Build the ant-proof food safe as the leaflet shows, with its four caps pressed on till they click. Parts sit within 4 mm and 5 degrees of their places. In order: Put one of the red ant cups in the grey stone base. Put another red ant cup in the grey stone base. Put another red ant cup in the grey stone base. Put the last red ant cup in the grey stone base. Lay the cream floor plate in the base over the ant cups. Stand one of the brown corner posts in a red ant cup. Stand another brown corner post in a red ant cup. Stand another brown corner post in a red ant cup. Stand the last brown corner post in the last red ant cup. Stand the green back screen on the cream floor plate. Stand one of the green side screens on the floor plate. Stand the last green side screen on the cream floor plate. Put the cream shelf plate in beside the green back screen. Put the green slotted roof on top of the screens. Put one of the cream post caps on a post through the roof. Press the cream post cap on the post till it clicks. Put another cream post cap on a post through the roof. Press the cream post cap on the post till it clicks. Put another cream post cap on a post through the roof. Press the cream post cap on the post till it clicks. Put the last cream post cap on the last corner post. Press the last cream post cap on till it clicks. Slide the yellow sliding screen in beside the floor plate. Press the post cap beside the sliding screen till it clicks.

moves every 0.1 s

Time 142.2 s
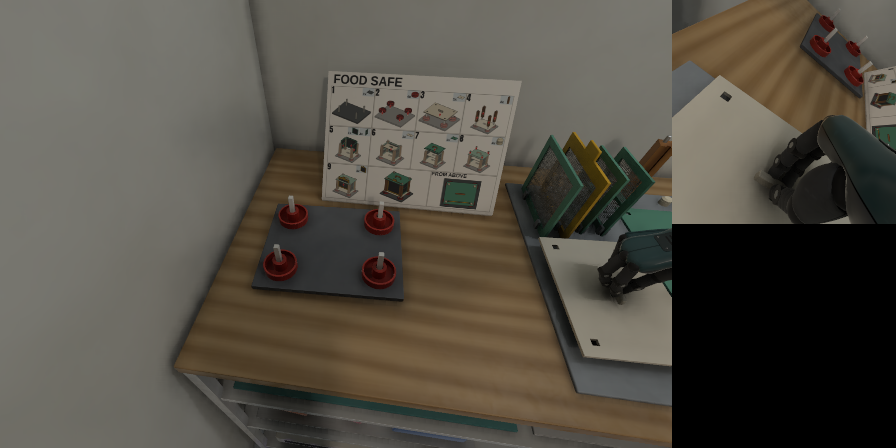C548 R624626325500600500401500514001t514538624i523554626m505555625r490542556l478542551e619560252 E493547

R497476497
R496473497499500502500
R494472497499500502500
R491475497499500502500
R484478499499500501500
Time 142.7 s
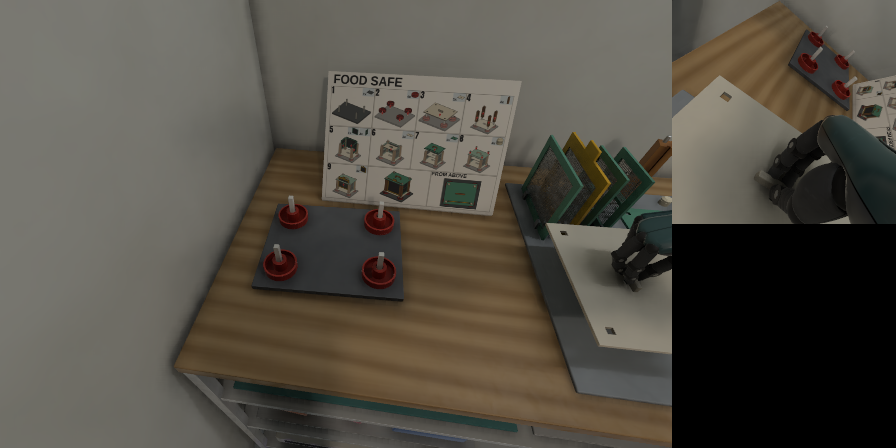C548 R621614324497600498401497514001t514538624i523554626m505555625r490542556l478542551e620557250 E493547

R476480500499500501500
R466485501
R460488503
R458491503
R458492504
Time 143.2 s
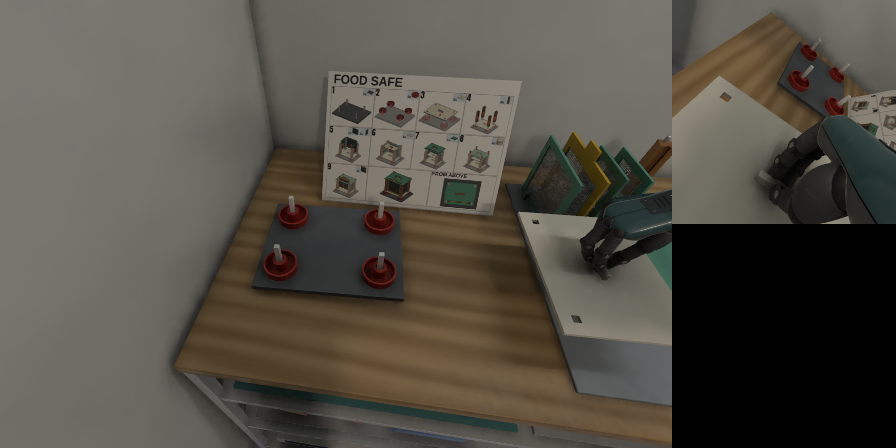C548 R604608326496600497401497514001t514538624i523554626m505555625r490542556l478542551e620554247 E493547

R457492504
R455491504
R457491504
R460493504
R462494504
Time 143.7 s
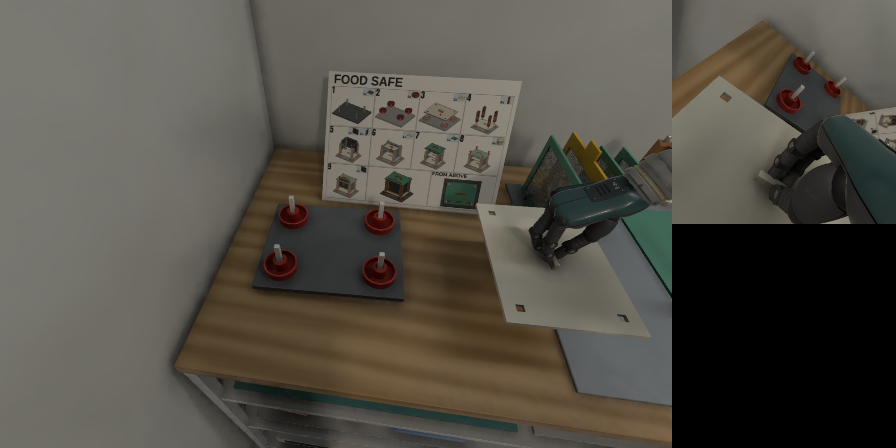C548 R583605328496600497401497514001t514538624i523554626m505555625r490542556l478542551e620556249 E493547

R462495504500502500500
R463495506501507500500
R464495508501512500500
R467496508501515501500
R469498508500515501500e499500504
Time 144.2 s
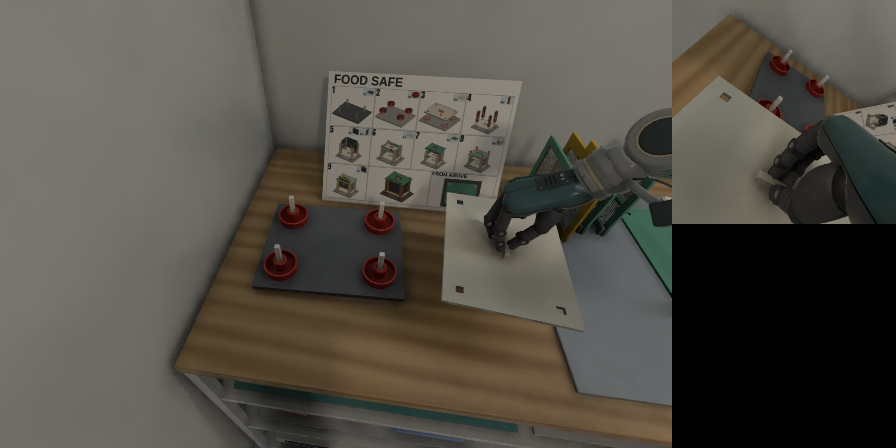C548 R565603332496600498405496531001t514538624i523554626m505555625r490542556l478542551e619559253 E493547

R470499508500515500500
R471499509500515500500
R471500509500515500500t504537480r499501500
R472499509501515500500
R472500508501515500500
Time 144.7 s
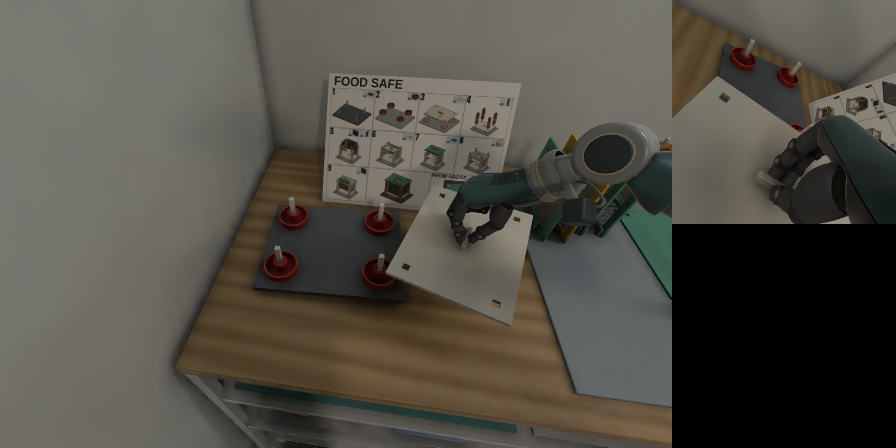C548 R553605337496600499415497552001t514538624i523554626m505555625r490543556l478542551e618563258 E493547

R474499508501514500500e496506513
R482499505500509500500
hold
R498499498500501500500
hold
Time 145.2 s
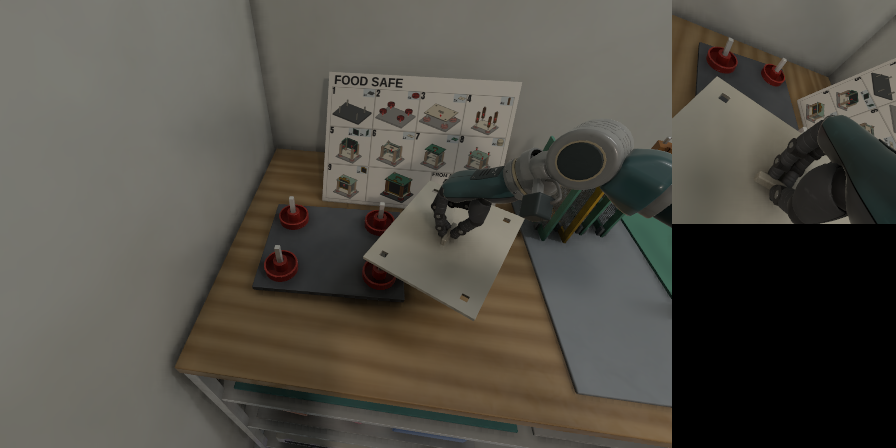C548 R546604340496600500423497563001t514538624i523554626m505555625r489543556l478542551e617565261 E493547

hold
R489499503500506500500
R479499507500512500500
R472499509500515500500
R472498509500515500500
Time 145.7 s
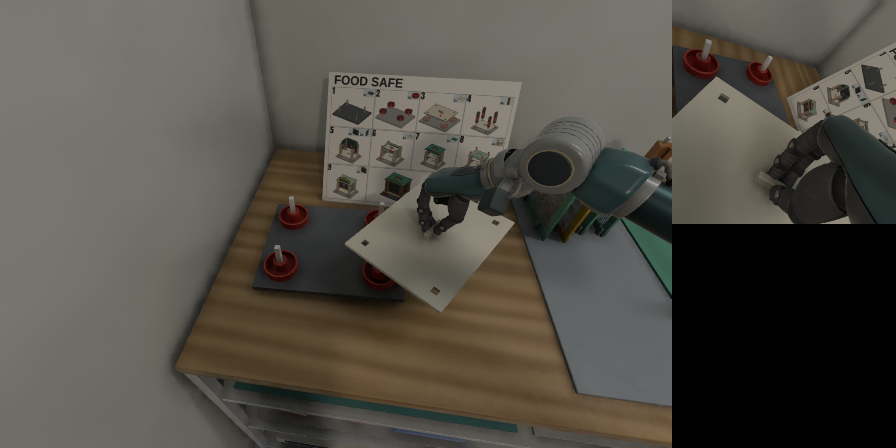C548 R539604342496600500432497573001t514538624i523554626m505555625r489543556l478542551e615568267 E493547

R474498509501515500500
R475498509501515500500
R474498509500515500500
R472498509500515500500
R471498509500515500500
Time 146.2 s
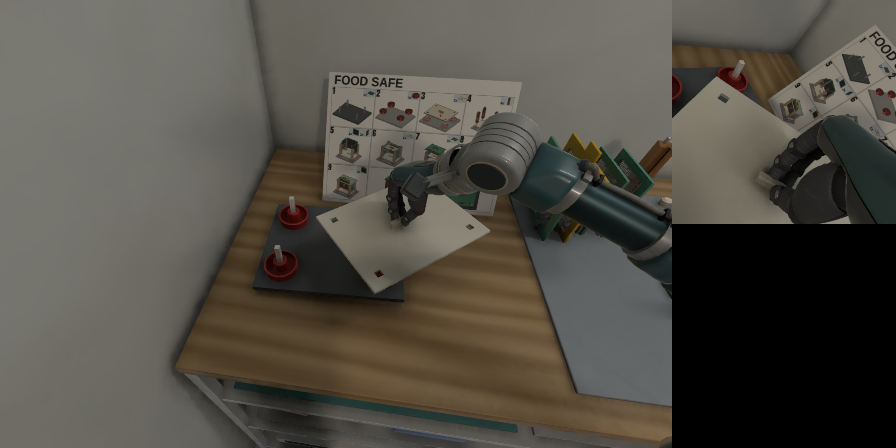C548 R526604348495600501453497588001t514538624i523554626m505555625r489543556l478542551e607574280 E493547

R472498510501515500500
R473499509500515499500
R473499509500515499500
R473499508500515500500
R473499508501515500500
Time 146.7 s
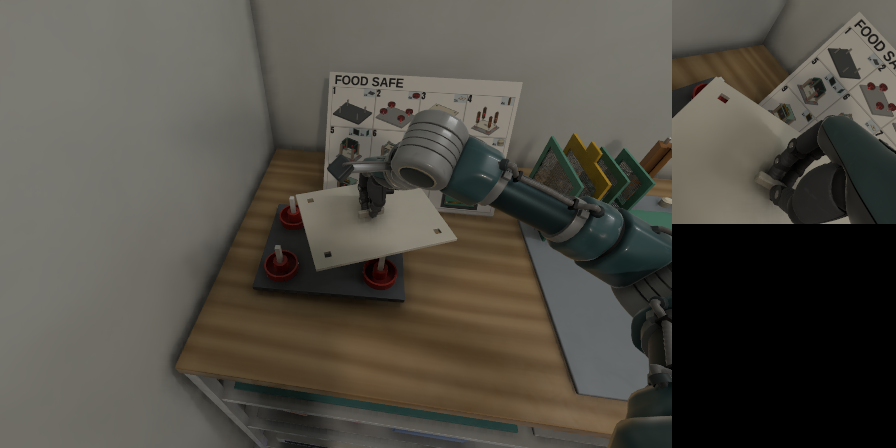C548 R513604353496600502478497598001t513538624i523554626m505555625r489543556l478542551e593580295 E493547

R472498508501515500500e469502525
R472498508500515499500
R474498508500514499500
R476501507500513500500
R481502506501511500500
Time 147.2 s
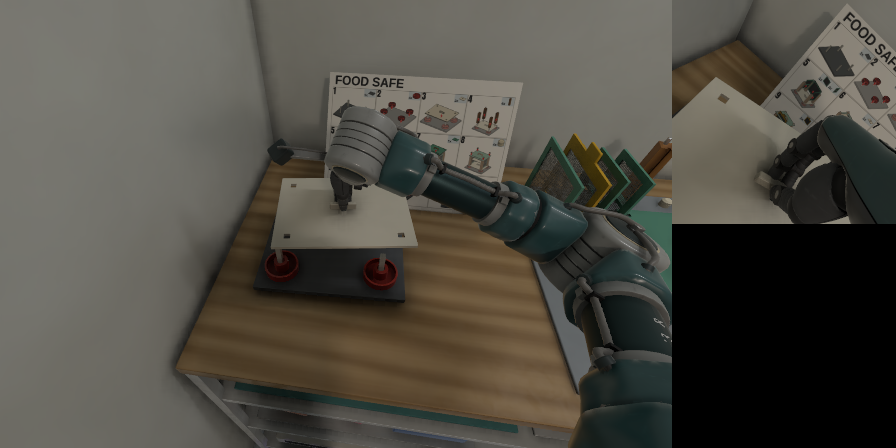C548 R499604358497600503506497600001t513538624i523554626m505555625r489543556l478542551e577581306 E493547

R486503504501508500500
R491505502500505500500
R494507500500502500500
R496508499
R498509499
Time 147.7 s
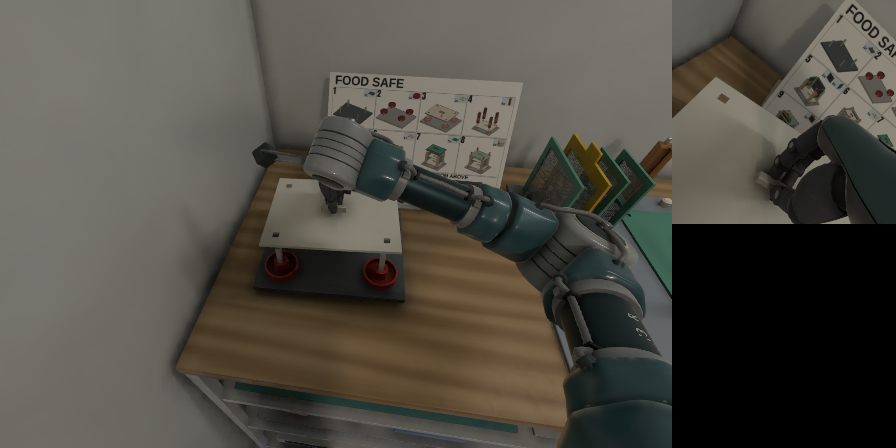C548 R496608359497600504512497599001t513538624i523554626m505555625r489543556l478542551e571583309 E493547

R499510499
R499511499
R499510498
R498508498
R499504498
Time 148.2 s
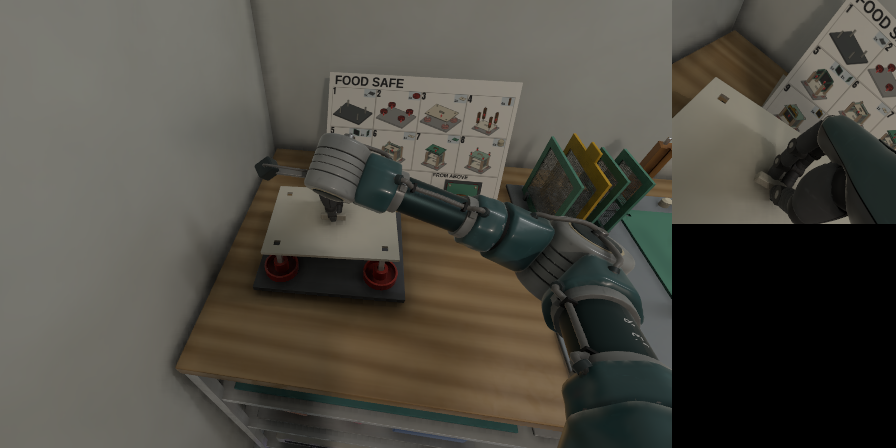C548 R496613359497600504512496599001t513538624i523554626m505555625r489543556l478542551e571586308 E493547

R499501499
hold
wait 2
R499498499500501500500
hold
R499498499501501499500
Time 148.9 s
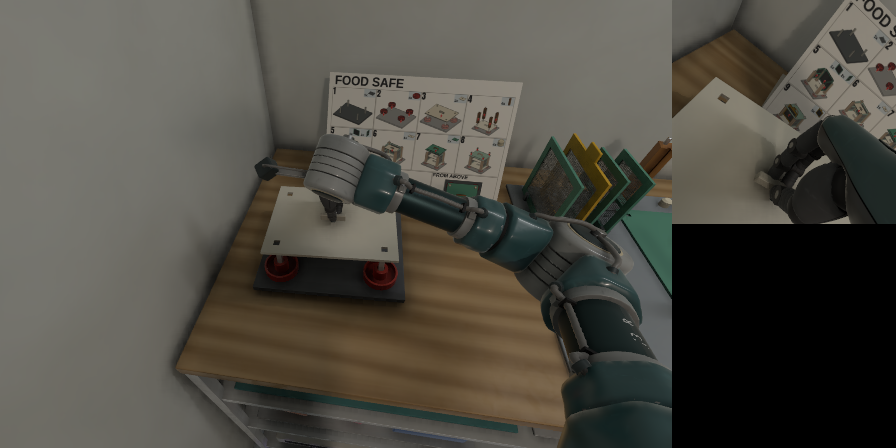C548 R496613359497600504512496599001t513538624i523554626m505555625r489543556l478542551e571586308 E493547

hold
R499499499501501500500
hold
hold
R499499499501501500500
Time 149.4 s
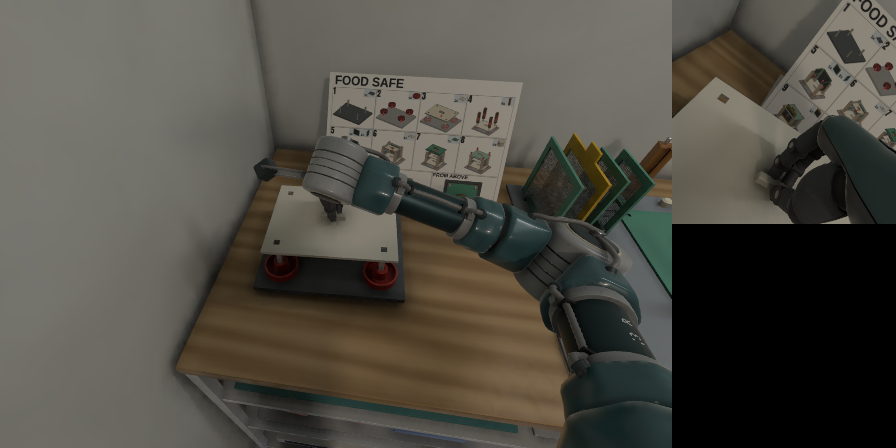C548 R496613359498600505514495599001t513538624i523554626m505555625r489543556l478542551e571586308 E493547

hold
R499500498
hold
R500501499
R500502499
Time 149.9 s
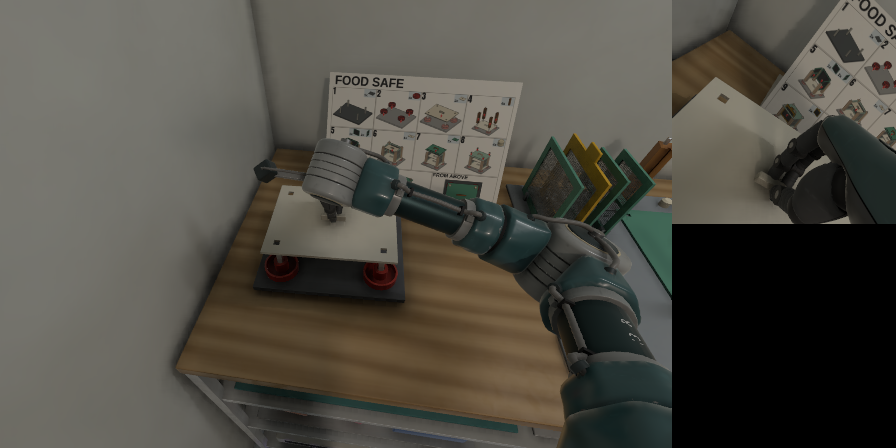C548 R496614359498600506514495599001t513538624i523554626m505555625r489543556l478542551e571586308 E493547

hold
hold
hold
R499500499
R499501498500501499500
R499501498t506537480
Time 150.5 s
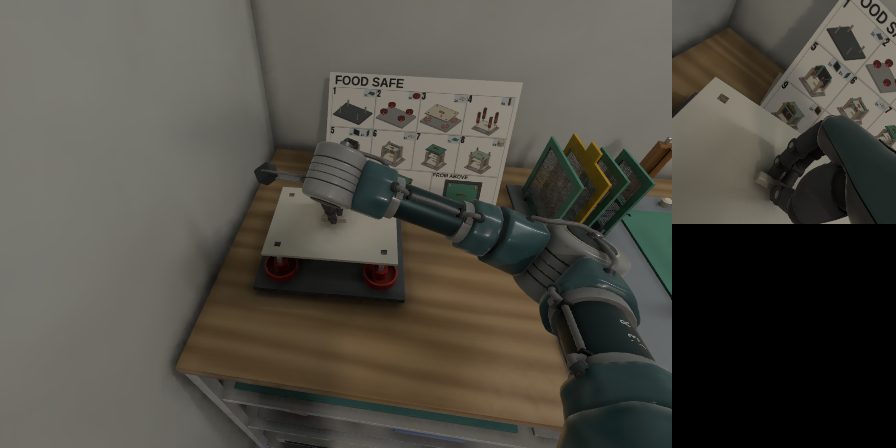C548 R496615359498600506515495599001t513538624i523554626m505555625r489543556l478542551e571587307 E493547

R498500499
R499500500
R499501499
R499502499
R499502498
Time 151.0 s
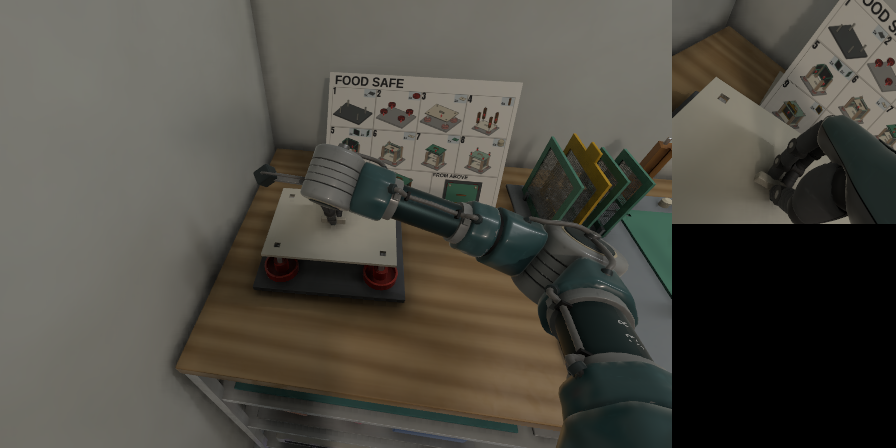C548 R496616359499600506515495599001t514538624i523554626m505555625r489543556l478542551e570587307 E493547

R499501499
R499500499501500500500
R499499499
hold
hold
R499500498
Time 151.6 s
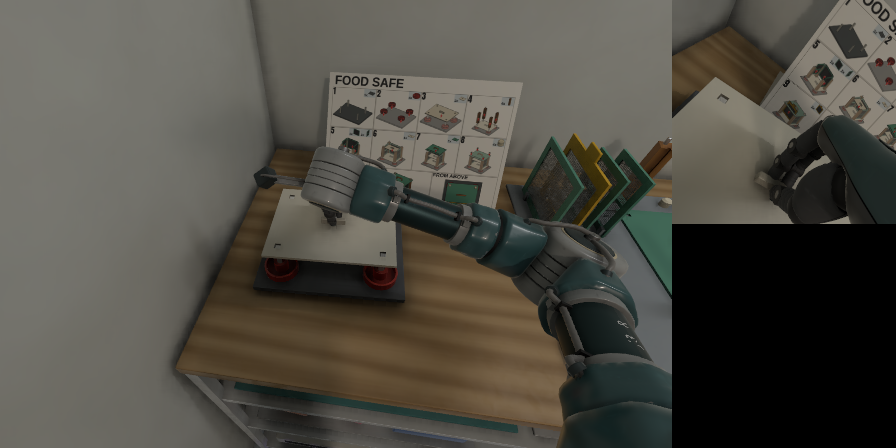C548 R496616359498600506515494599001t514538624i523554626m505555625r489543556l478542551e570588307 E493547

R499501498
R499502498
R500502498
R500505498
R501507498
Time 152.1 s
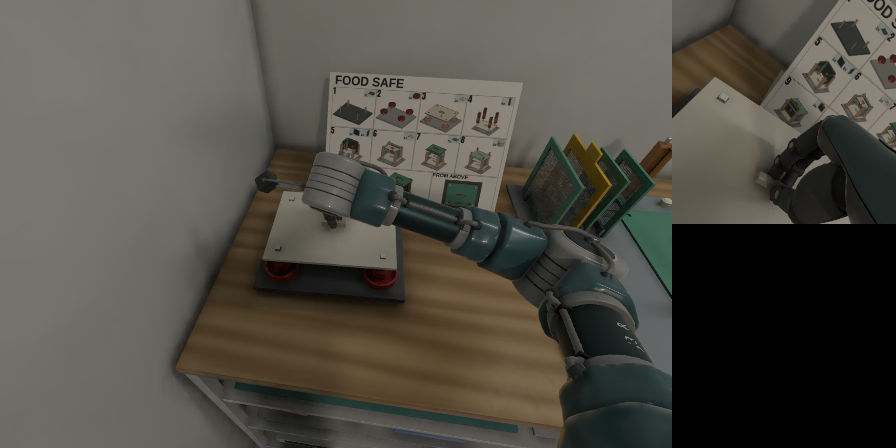C548 R496618359498600507515494599001t514538624i523554626m505555625r489543556l478542551e571589307 E493547

R500508498500499500500
R500507499e504500498
R499507499
R499507499
R499508499
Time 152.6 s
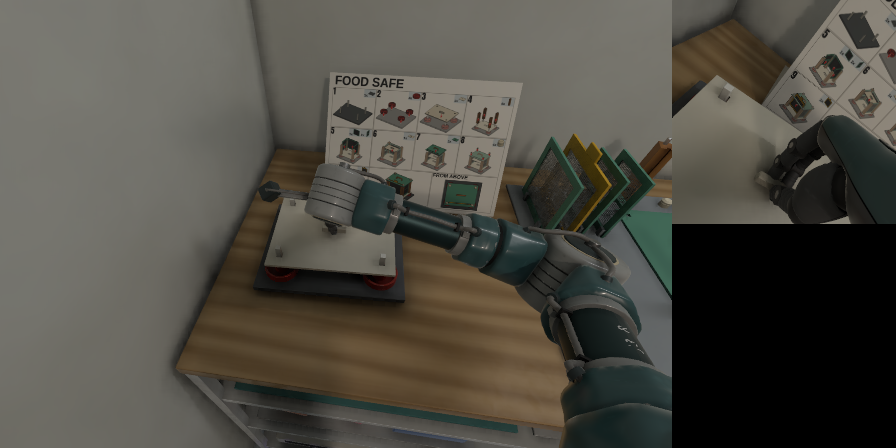C548 R496623359498600506514494599001t514538624i523554626m505555625r489543556l478542551e572590306 E493547

R499507499
R499506499
R499505498
R499503498
hold
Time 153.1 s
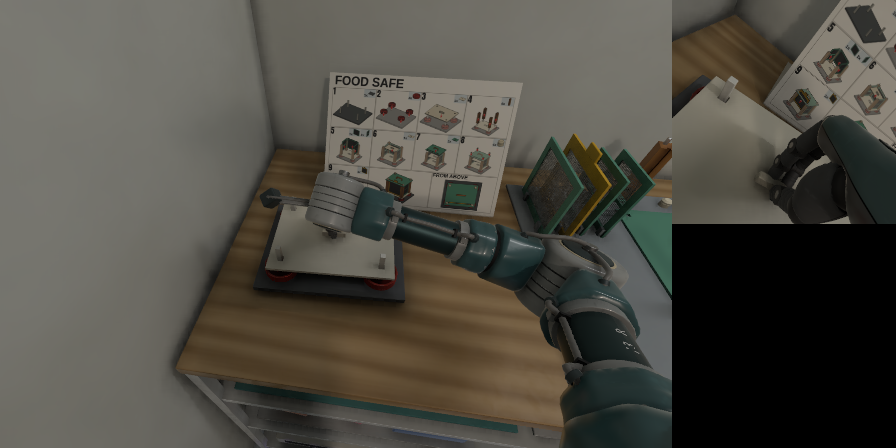C548 R496626359498600507514494599001t514538624i523554626m505555625r489543556l478542551e572591305 E493547

R499500499
hold
Rt504529486i497484493m500486493
Rt501510497i499494498m500495498
Rt500499500i499501500m501500500
Rt500499500i499501500m501501500
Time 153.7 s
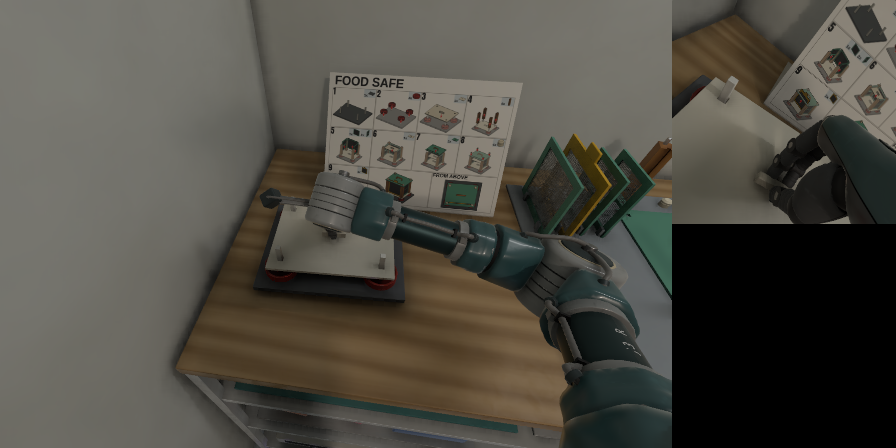C548 R496626359498600506514494599004t513537624i524555626m504556625r489543556l478542551e572591305 E493547

R499500498t500499499i499502499m500502499
Rt500499499i500502499m500502499
Rt501495500i500507500m500505500r500499501l500499501
Rt501490501i500513500m501512500r500500503
Ri500510500m501510500r500499504l500499504
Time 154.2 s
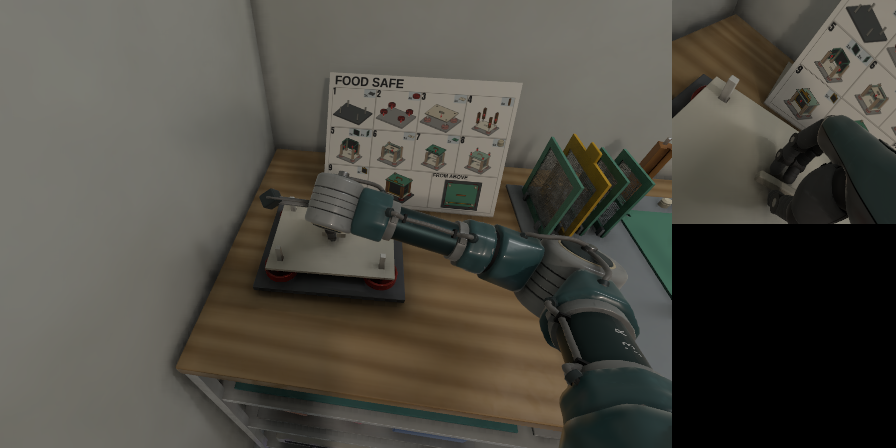C548 R496626359498600506514494599013t514533624i524561625m505561625r490542557l478541551e572592305 E493547

Ri500505500m501505500r501497505l501499503
Rt501498500r500498506l501499506
Rr500499505
Rl500499504
Rr500500502l500500502
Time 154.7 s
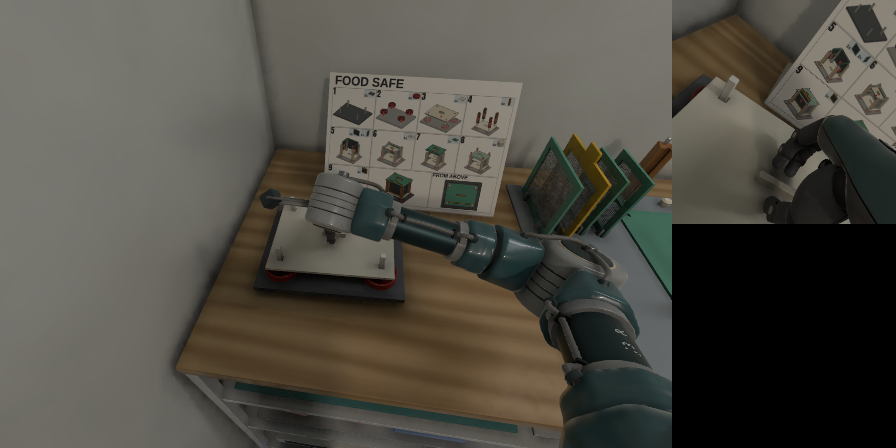C548 R496626359498600506514494599027t515526624i523568626m506568625r490540566l478539559e572592305 E493547

hold
Rm501500500
hold
R499498499
R499492500
R499484500
R498472500
R499464499
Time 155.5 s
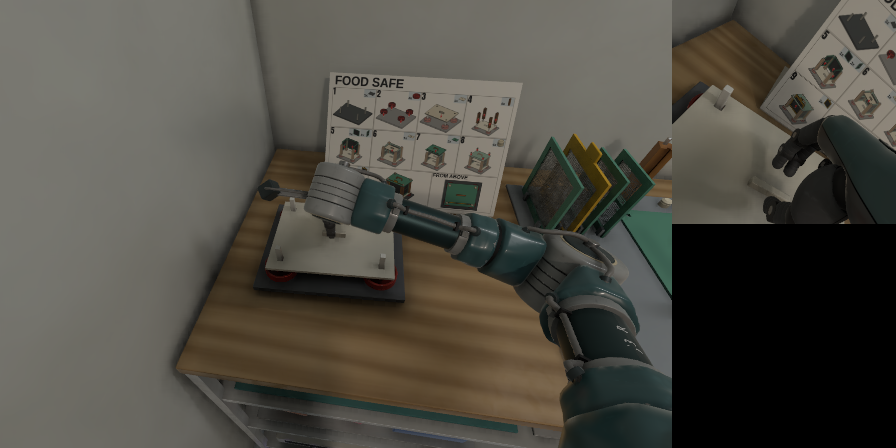C548 R496620359498600506514494599027t515526624i523568626m507568625r490540566l478539559e571589306 E493547

R502458498e501480508
R508459496500499500500t500499500i500501500m500501500
R520465493500493500500
R532476489500486499500t500498500i500502500m500502500
R543485486500483499500
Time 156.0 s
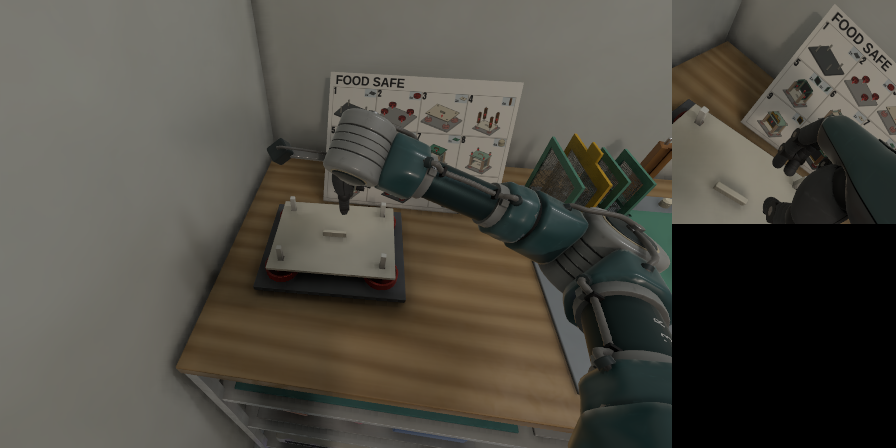C548 R503602357498600507505494600030t515525624i524569626m507569625r490540566l478539559e579581305 E493547

R548489484499482499500t500498500i500502500m500502500
R550490485499482499500e555484456
R549489486500482499500t500498500i500502500m500502500
R548489487500482500500i500501500
R547489488499482500500t500498500i500502500m500502500
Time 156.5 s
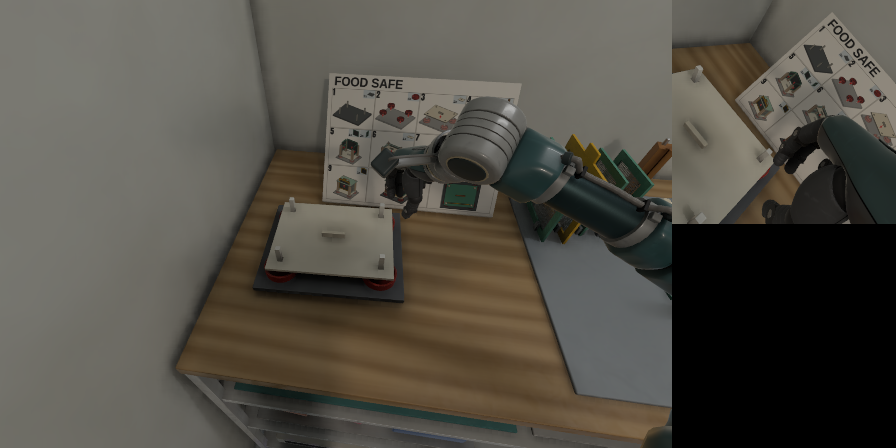C548 R528597350498600505473494596035t515522624i524572626m507572625r490540566l478539559e605573284 E493547

R548490487499482499500i500501500
R548490486500481499500t500498500i500502500m500502500
R548491486500481499500i500501500
R548490487499482499500t500498500i500502500m500502500
R548491487499482499500
